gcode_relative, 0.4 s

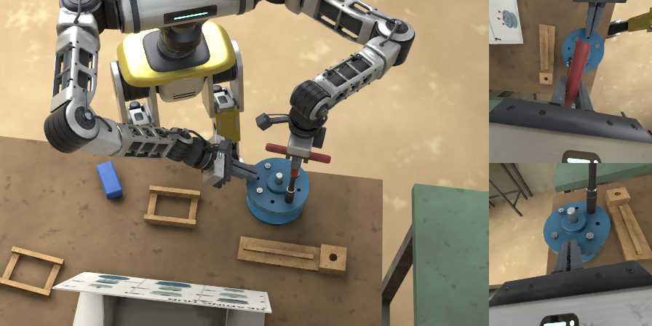R 357 84 896, 25 80 -55, 96 -30 0, 3. L 438 152 1062, 0 -1 -100, -87 49 -1, 17. Base. Camera 1249 -288 2466, -50 20 -84, 28 96 6

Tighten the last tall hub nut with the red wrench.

T1 G91 G1 X0.0 Y0.0 Z0.0 A0.0 B0.0 C0.0 S6.6
T2 G91 G1 X0.0 Y0.0 Z0.0 A0.2 B0.0 C-2.9 S0.4
